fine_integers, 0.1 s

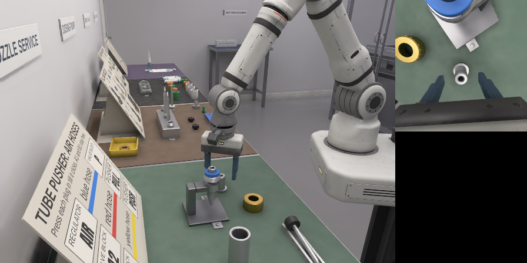R 472 206 57, 0 0 -100, 99 -13 0, 67. Base. Camera 425 1010 508, 13 -92 -37, -99 -14 0
47178,20588,5688,23627,20661,41,6691,0,0,0

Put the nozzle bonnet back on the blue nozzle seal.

47191,20592,3864,23628,20660,52,2691,-5,0,0
